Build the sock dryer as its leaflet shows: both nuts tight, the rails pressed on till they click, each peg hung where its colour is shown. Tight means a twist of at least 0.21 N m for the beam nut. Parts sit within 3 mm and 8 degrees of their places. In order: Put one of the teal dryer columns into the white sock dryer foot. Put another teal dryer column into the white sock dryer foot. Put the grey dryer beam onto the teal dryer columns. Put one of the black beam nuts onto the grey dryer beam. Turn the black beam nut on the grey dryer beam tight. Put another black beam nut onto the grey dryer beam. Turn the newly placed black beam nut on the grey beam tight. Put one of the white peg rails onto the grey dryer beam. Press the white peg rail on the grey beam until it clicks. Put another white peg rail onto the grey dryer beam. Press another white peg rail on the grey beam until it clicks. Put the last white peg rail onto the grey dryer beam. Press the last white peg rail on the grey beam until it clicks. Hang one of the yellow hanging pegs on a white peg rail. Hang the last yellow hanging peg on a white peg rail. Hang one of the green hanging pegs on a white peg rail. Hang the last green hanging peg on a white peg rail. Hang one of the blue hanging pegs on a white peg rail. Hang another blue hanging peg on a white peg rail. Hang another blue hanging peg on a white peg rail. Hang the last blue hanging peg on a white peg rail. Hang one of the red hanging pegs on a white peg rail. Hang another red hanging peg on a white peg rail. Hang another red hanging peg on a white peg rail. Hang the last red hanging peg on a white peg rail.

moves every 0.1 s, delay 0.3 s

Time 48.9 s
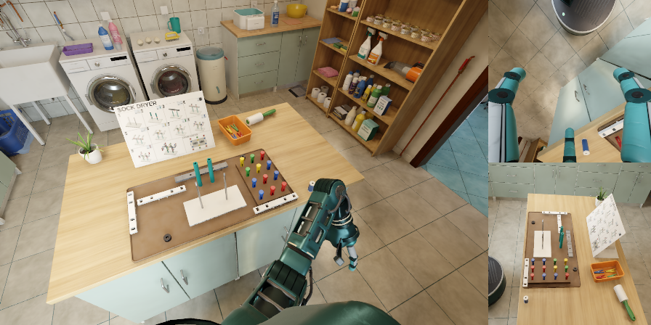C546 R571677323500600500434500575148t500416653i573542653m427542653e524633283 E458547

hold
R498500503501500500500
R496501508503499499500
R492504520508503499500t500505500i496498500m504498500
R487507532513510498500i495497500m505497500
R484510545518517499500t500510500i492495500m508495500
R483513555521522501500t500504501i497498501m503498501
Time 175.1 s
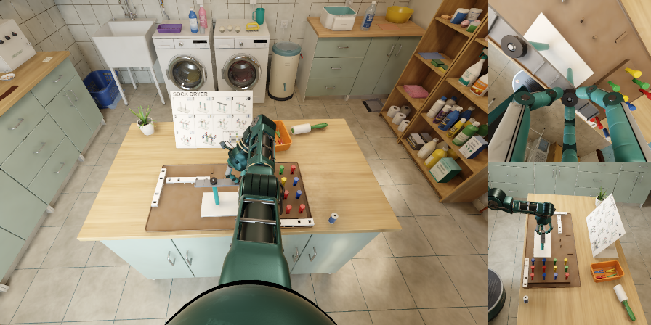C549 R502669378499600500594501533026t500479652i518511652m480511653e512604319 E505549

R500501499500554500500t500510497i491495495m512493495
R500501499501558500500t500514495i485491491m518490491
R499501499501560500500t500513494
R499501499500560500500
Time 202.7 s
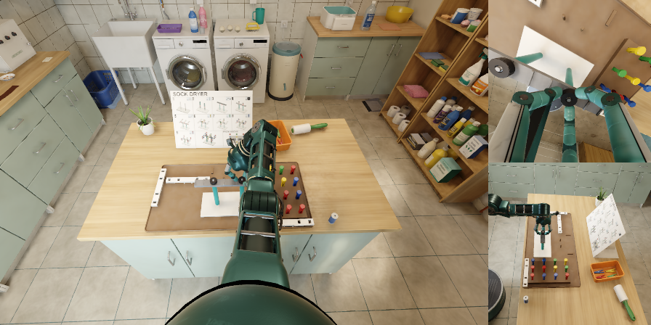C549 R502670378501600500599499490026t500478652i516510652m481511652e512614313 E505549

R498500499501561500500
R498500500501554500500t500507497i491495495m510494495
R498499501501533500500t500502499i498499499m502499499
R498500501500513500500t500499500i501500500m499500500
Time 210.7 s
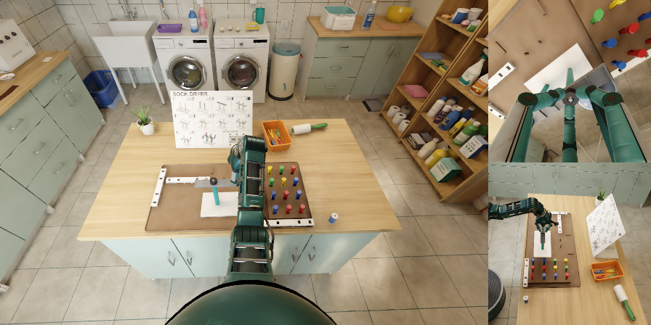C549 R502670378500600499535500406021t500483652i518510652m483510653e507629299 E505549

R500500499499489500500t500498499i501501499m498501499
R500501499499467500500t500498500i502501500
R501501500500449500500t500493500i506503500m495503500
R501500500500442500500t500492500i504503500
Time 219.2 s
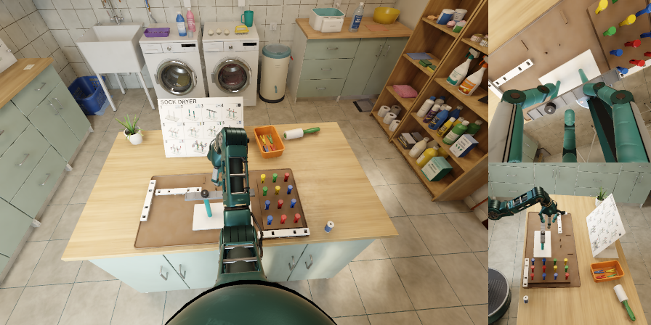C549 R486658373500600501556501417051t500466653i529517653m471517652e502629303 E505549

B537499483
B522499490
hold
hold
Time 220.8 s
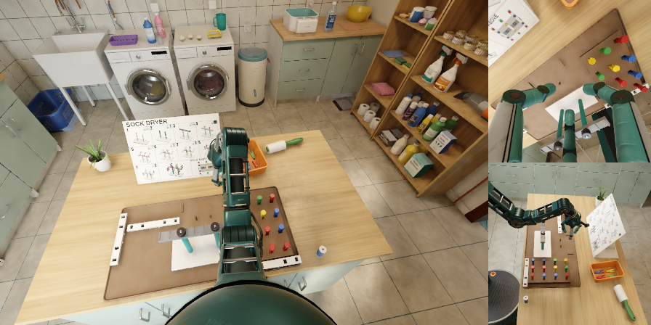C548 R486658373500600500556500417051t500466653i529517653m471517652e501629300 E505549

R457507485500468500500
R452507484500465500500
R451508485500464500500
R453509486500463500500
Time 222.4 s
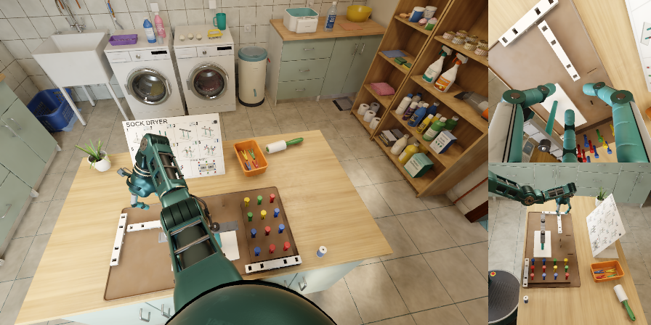C549 R425670353500600500578500563051t500466653i529517653m471517652e470612306 E505549

hold
R500504500e501505500
R501509500e501511500
R501516500e501517500
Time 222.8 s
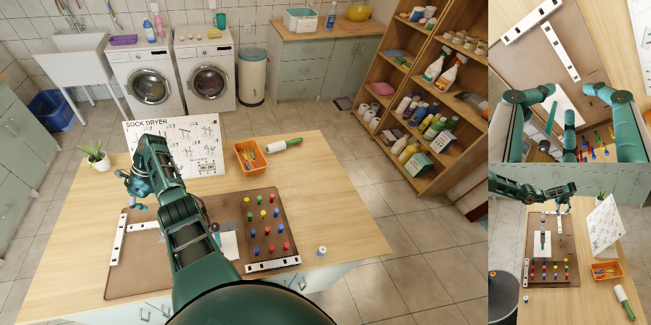C549 R424670353500600500577500563051t500466653i529517653m471517652e470611306 E505549

R500522500e500520500
R500528500e500522500
R500527500e500522500
R500523501e500522500
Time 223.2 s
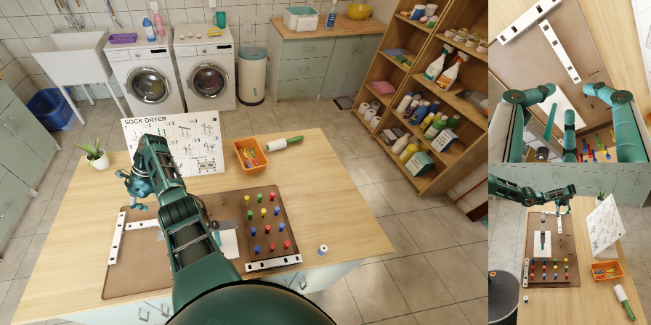C549 R425670353500600500578500563051t500466653i529517653m471517652e470610306 E505549

R500522501e500522500
R500521500e500523500
R500522500e500523500
R500523500e500523500
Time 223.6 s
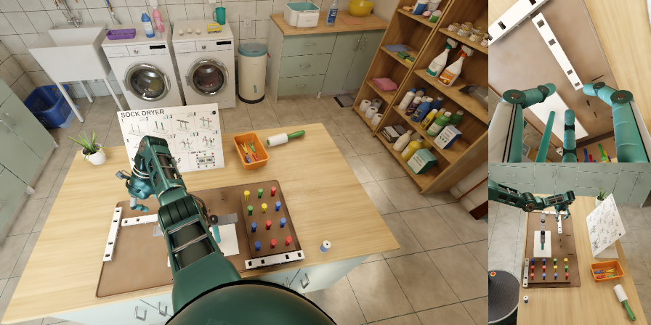C549 R425671353500600500577500563051t500466653i529517653m471517652e470610306 E505549

R500523500e500523500
R500522500e500523500
R500522500e500523500
R500519500e500523500
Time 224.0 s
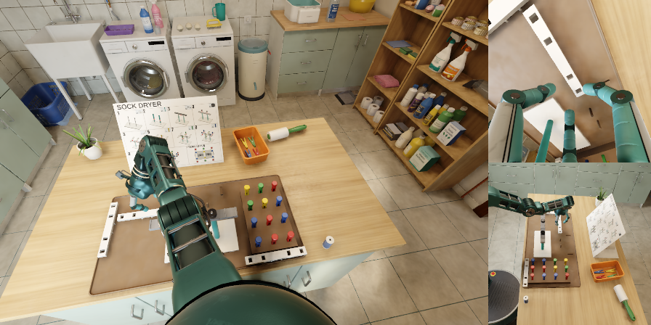C549 R425671353500600500578500563051t500466653i529517653m471517652e470611306 E505549

R500514500e500522499
R500507500
hold
hold
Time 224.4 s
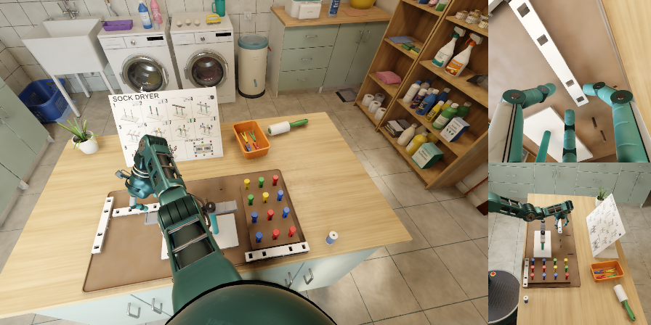C549 R424670353500600500578500563051t500466653i529517653m471517652e470611306 E505549

hold
hold
R499508500
R498516500
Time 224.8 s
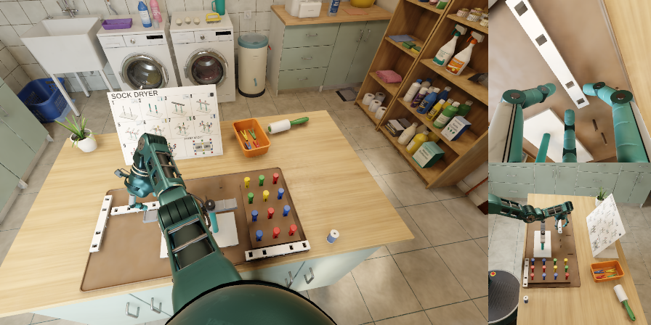C549 R424669353500600500578500563051t500466653i529517653m471517652e470611306 E505549

R499518500
R499516500
R500511500
R501506500
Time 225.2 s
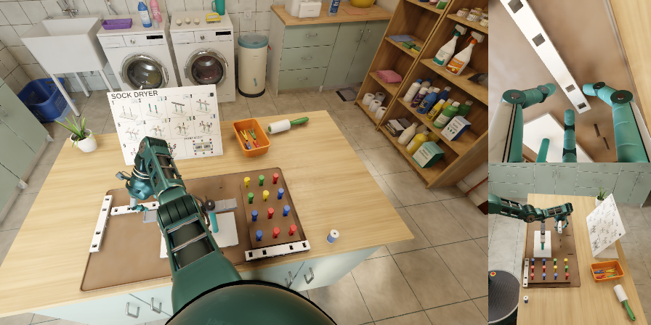C549 R424675353500600500578500563051t500466653i529517653m471517652e469610307 E505549

hold
hold
Rt500503500i497498500m502499500
Rt500509500i492495500m507496500
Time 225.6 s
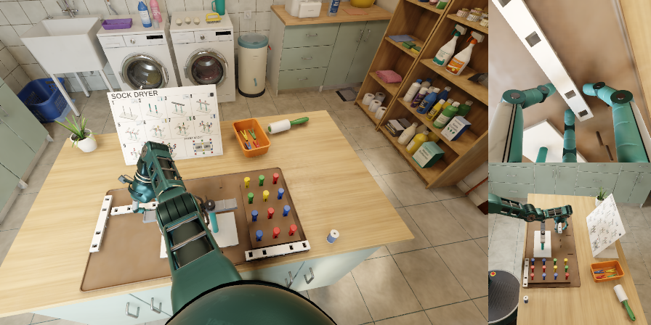C549 R424678353500600500578500563051t500466653i529517653m471517652e469610307 E505549

Rt500512500i490494500m510494500
Rt500503499i496498498m504498499
Rt500505498i492495497m507496497
Rt500505497i491495495m507496496
Rt500506498m507496497
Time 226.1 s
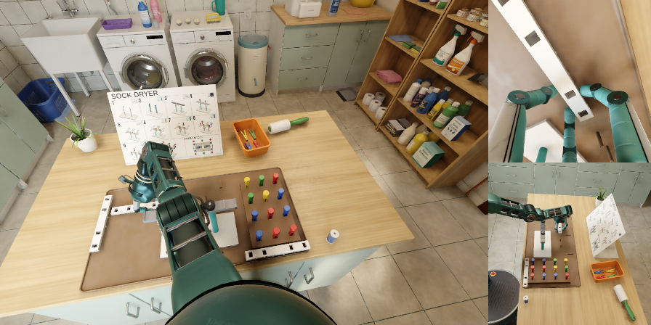C549 R424678353500600500578500563036t500474653i523513653m477513653e469610307 E505549

R500497500i491495497
R500494500
R500492500
R500492500
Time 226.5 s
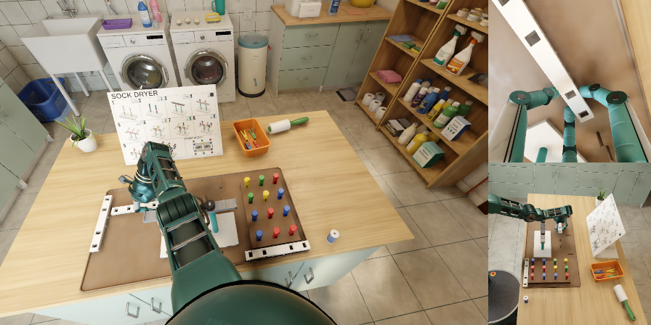C549 R424678353500600500578500563033t500475651i523513652m479512651e469610307 E505549

hold
hold
hold
R500497500
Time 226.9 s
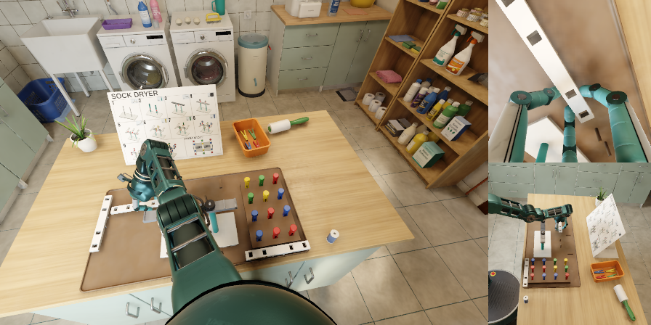C549 R424675353500600500578500563033t500476651i523513653m480512651e469611306 E505549

R500492500e501494499
R501485500e501486499
R500477500e501480500
R500473499e501480499
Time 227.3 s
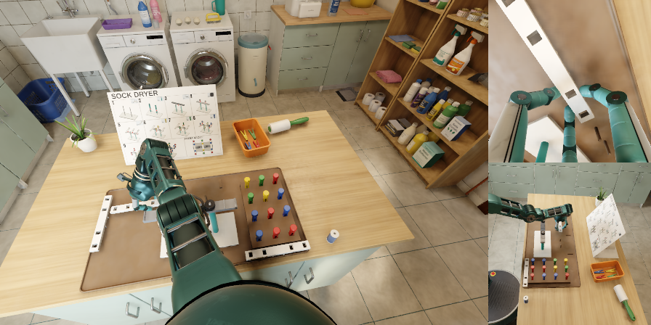C549 R424674353500600500578500563033t500476651i523513653m480512651e470611306 E505549

R500476499e500480499
R500478500e500479500
R500480500e500479500
R500480500e500479500
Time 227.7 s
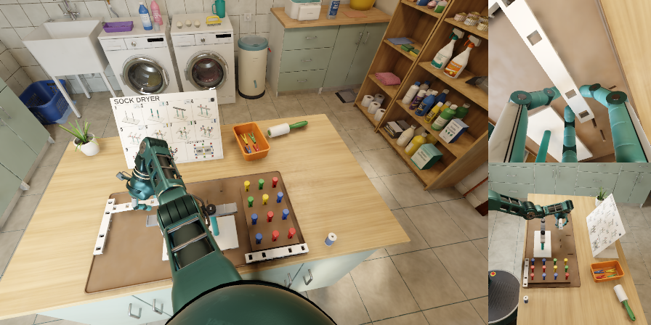C549 R424673353500600500578500563033t500476651i523513653m480512651e470611306 E505549

R501480500e501479500
R501479500e501479500
R500482500e500478500
R500489500e500482500
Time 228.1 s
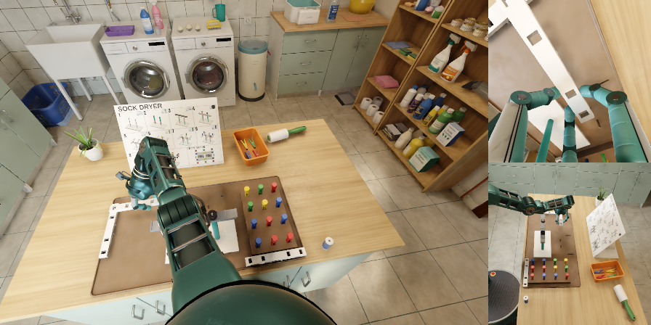C549 R424673353500600500578500563033t500476651i523513653m480512651e470611306 E505549

hold
hold
hold
hold
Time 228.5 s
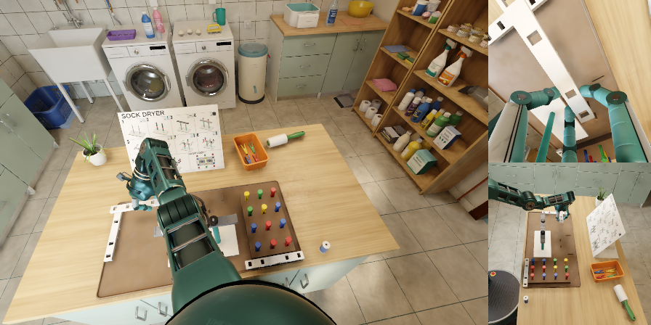C549 R424674353500600500578500563033t500476651i523513653m480512651e470611306 E505549

hold
R502492499500503500500
R506484499500507500500
R516477498501514500500
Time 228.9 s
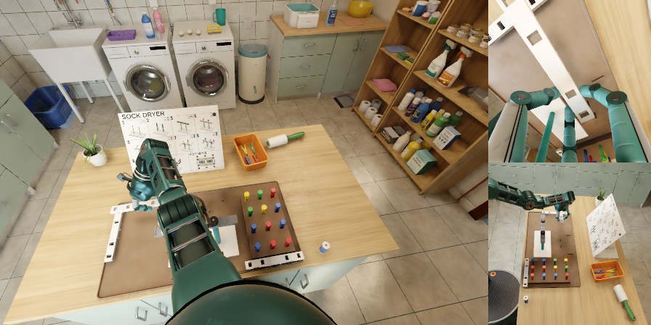C549 R424675353500600500578500563033t500476651i523513653m480512651e470611306 E505549

R526472496501521500500
R537470494502528499500
R546469494502534499500
R552473491502537499500
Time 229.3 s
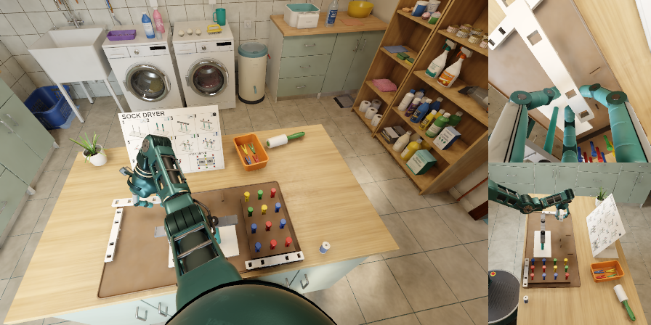C549 R430666352500600502588499547032t500476651i523513653m480512651e475620302 E505549

R555477488502537499500
R556482483503537499500
R556487480503537499500
R555493474503535500500
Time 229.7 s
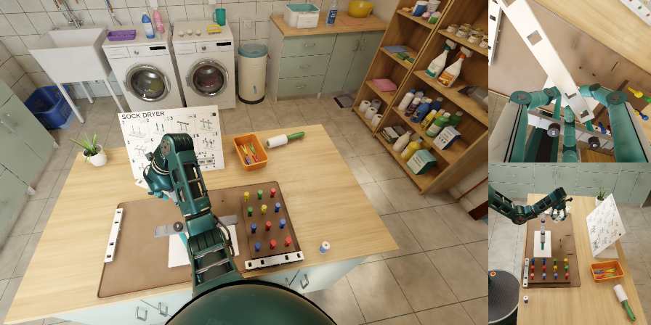C549 R448655349502600504600498505032t500476651i523513653m480512651e483629296 E505549

R554498468503532500500
R550503462503527499500
R545507460503523499500
R539511461502519499500
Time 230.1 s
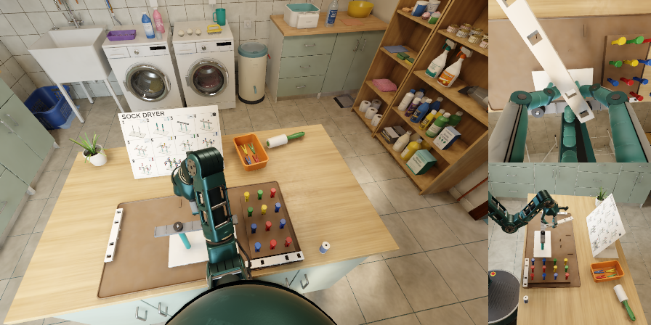C549 R474650338504600508587500451032t500476651i523513653m480512651e496641281 E505549

R535513464502516499500
R525513474502512499500
R514511484501508499500
R506507493500504499500
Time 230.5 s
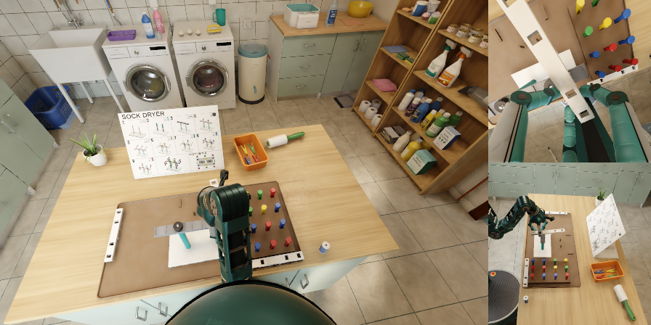C549 R491654322507599510569503428032t500476651i523513653m480512651e503648261 E505549

hold
hold
hold
R499503501503500498500
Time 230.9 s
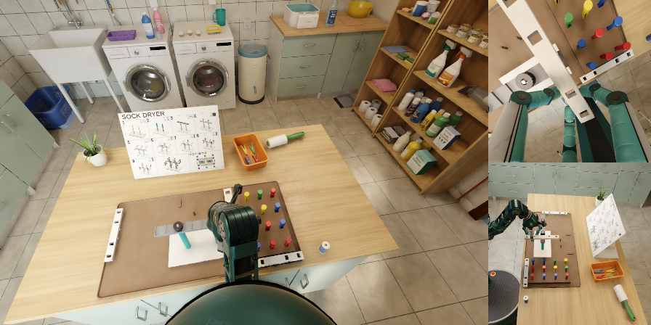C549 R495657317508599511564503423032t500477651i523513653m480512651e504649254 E505549

R498506501506500497500
R498507500506500498500
R500506499
R500504500
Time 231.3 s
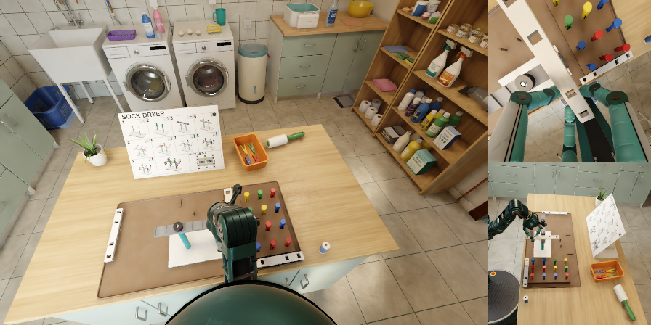C549 R494659318511598514564504423032t500477651i523513653m480511651e503650250 E505549

R500502502
R500501503499500500500
R500500503498500500500
R500500501495500499500
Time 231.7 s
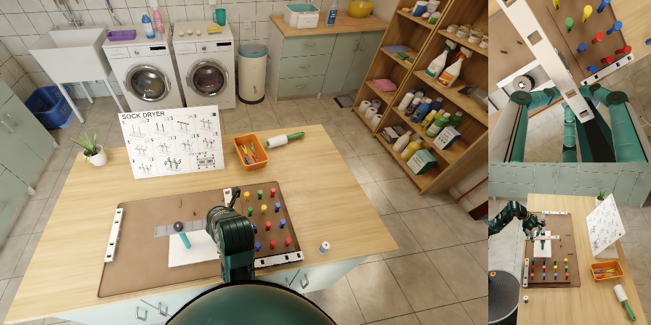C549 R494660318511598517564506423032t500477651i523513653m480511651e504650247 E505549

R499499500493500499500
R499499500494500499500
R498499500
R498500499499501501500
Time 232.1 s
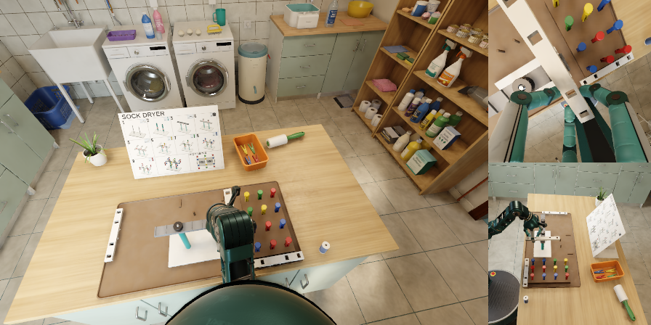C549 R494661319512599512564502423032t500477651i523513653m480511651e503650250 E505549

R498500498500501503500
R501500499499500506500
R503500500499500509500
R502500500499500507500
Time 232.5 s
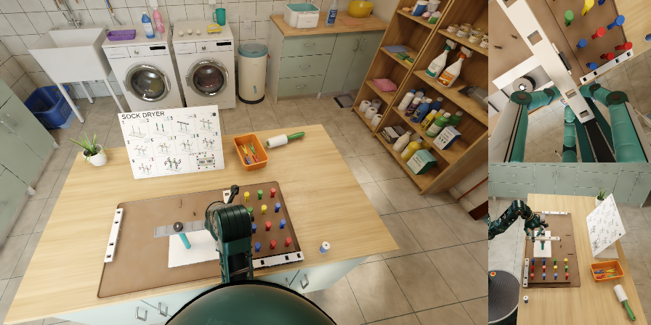C549 R493660318511599508563499423032t500477651i523513653m480511651e503649253 E505549

R501500500
R500500500
hold
hold
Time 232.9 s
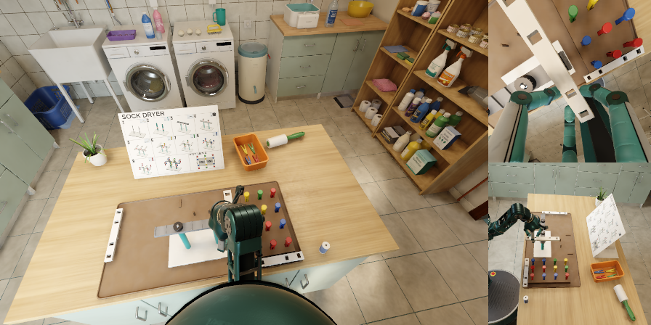C549 R494661318502600507563504423032t500477651i523514653m480511651e504649253 E505549

Rt500500499i493496497m502499500
R500498499499500500500t500496501i499499499m497502501
R500493499496500501500t500493502i503502500m493504502
R500488500494500502500t500493502
R500487505495500502500i503502500m494504502
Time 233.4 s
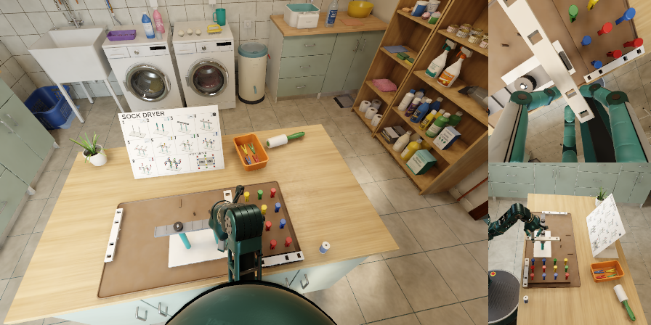C549 R494661318502600507563504423033t500476651i524514653m480512651e504649254 E505549

R500489512t500503500i499500500m502499500
R500493521t500506500m505497500
R500497527i499500500
R499501527t500506500m505497500
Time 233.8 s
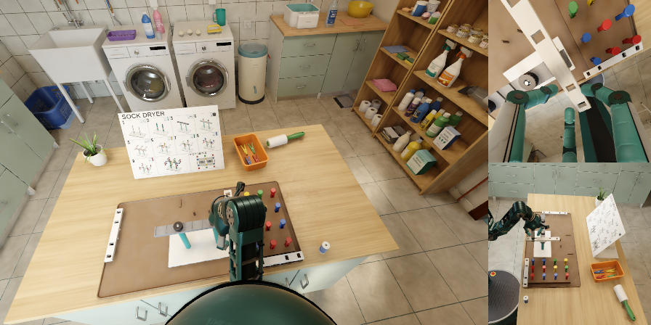C549 R493657319500600501564500423044t500469653i526515653m474515653e504648261 E505549

R499503523t500506500m505497500
R499502514t500506500m505497500
Rt500506500m505497500
Rt500506500m505497500
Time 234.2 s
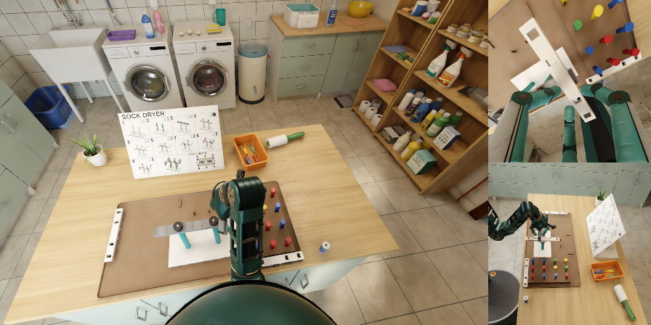C549 R493655329500600500563500423036t500476653i526515653m479512653e504646270 E505549

Rt500506500m505497500
Rt500506500m505497500
Rt500506500m505497500
Rt500506500m505497500
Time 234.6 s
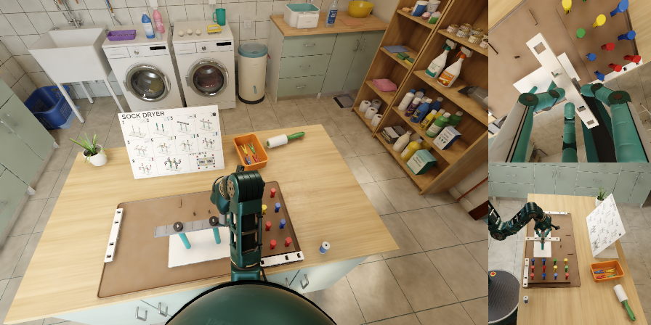C549 R493656332500600500564500423026t500484653i526515653m484509653e504645272 E505549

Rt500506500m506497500
Rm506497500
Rt500504498i495497498m505497497
Rt500512493i484491494m515491490
